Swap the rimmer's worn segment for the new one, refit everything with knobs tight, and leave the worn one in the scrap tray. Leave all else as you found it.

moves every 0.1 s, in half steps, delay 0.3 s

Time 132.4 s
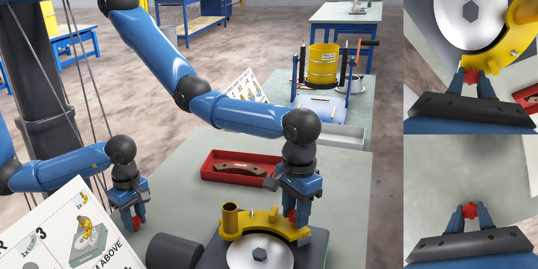C527 R449660436500600500434500425032e371617439 L548637406500600500462500593032e494579465

L500500500500612500500
L500500500500612500500
L500500500500612500500
L500500500500612500500
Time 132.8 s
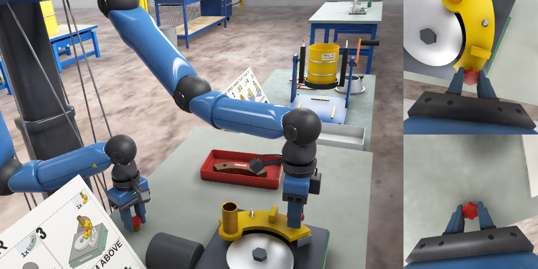C527 R449660436500600500434500425032e371617439 L548637406500600500545500589032e494579465

L500500500500612500500
L500500500501612498500
L500500500501612498500
L500500500500612500500
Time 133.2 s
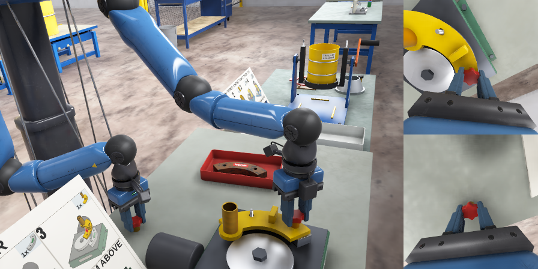C527 R449660436500600500434500425032e371617439 L548637406500600500597500524032e494579465

L500500500501612498500
L500500500501612498500
L500500500500612500500
L500500500500610500500
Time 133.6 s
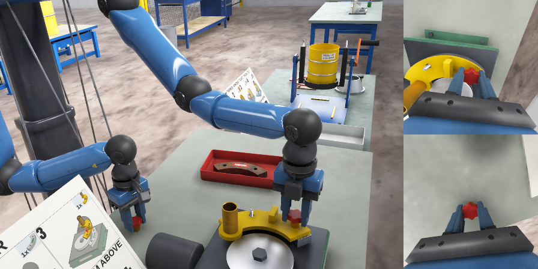C527 R449660436500600500434500425032e371617439 L548637406500600500582500443032e494579465

L500500500500594500500
L500500500500578500500
L500500500500574500500
L500500500500570500500
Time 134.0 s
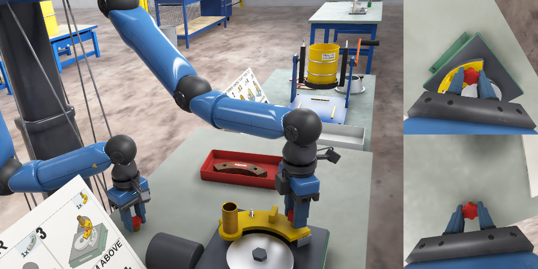C527 R449660436500600500434500425032e371617439 L548637406500600500512500401032e494579465

L500500500500544500500
L500500500500520500500
hold
hold
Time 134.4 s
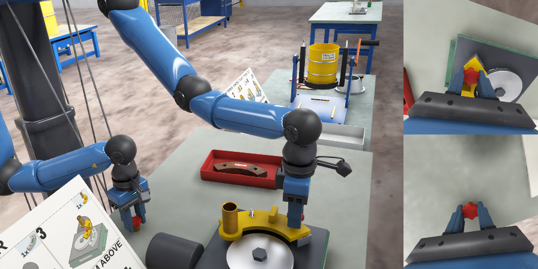C527 R449660436500600500434500425032e371617439 L548637406500600500460500408032e494579465

L499500502500508500517
hold
hold
hold
L500498500
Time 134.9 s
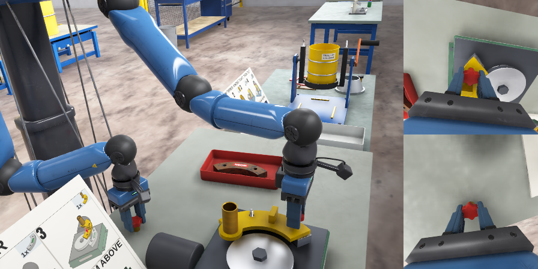C527 R449660436500600500434500425032e371617439 L548637406500600500455500411033e494579465

hold
R500496500 L498496499
R500484500 L498482499
R503468499499500497500 L500466504499498497500
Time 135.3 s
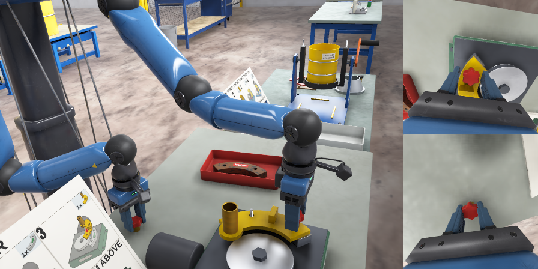C527 R449660436500600500434500425032e371617439 L548637406500600500453500412050e494579465

R511452498498500493500 L510460525493494491500
R520442497500500489500 L518462549487488484500
R533432493498500482500 L522466571484484479500
R549420489496500471500 L526470589484480479500
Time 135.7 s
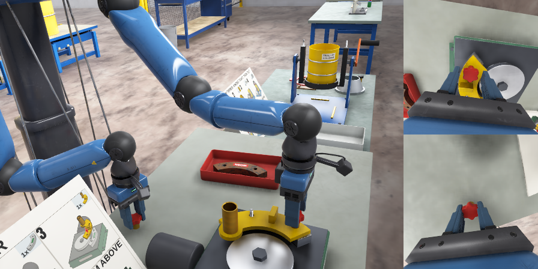C527 R449656435501600500434500425032e371617439 L548633406501600500453500412050e493580465

R563412486496500466500 L528476601486476482500
R573414483498500467500 L528480607492476488500
R578420480498500471500 L527484609496476494500
R585430479497500480500 L528486607495476496500
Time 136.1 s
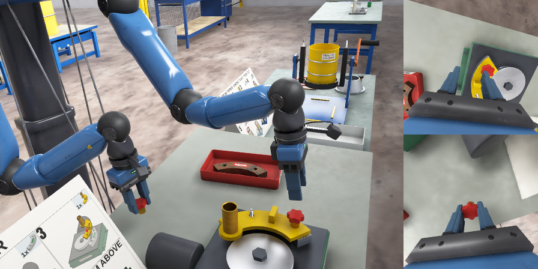C527 R457641434515599499434509425032e375617439 L553625420516598489463496407050e488594478

R591442479499500487500 L530488608493476495500
R594454478498500495500 L529490605494476493500
R597460475 L523494592494478493500
R597464475499502502500 L516496566495486496500
